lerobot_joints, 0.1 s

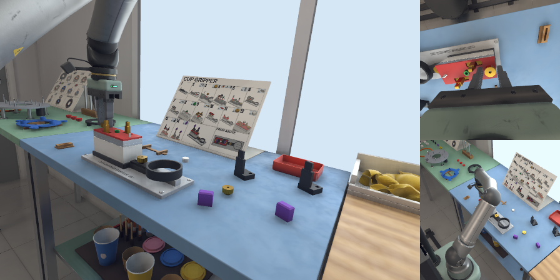R joints 3 45 64 93 -42 69 -106, 461 337 108, 0 0 -100, 7 100 0, 32. Torso joints 475. Base. Camera 114 -286 246, 79 56 -25, 59 -80 8
{"j1.pos": 2.9, "j2.pos": 44.8, "j3.pos": 63.8, "j4.pos": 93.5, "j5.pos": -42.3, "j6.pos": 69.3, "j7.pos": -106.0, "grip.pos": 29, "t1.pos": 474.6, "forward.pos": 0.0, "left.pos": 0.0, "turn_left.pos": 0.0}

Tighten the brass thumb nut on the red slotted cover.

{"j1.pos": 3.1, "j2.pos": 45.0, "j3.pos": 64.2, "j4.pos": 93.5, "j5.pos": -42.6, "j6.pos": 69.5, "j7.pos": -107.8, "grip.pos": 29, "t1.pos": 474.6, "forward.pos": 0.0, "left.pos": 0.2, "turn_left.pos": 0.0}
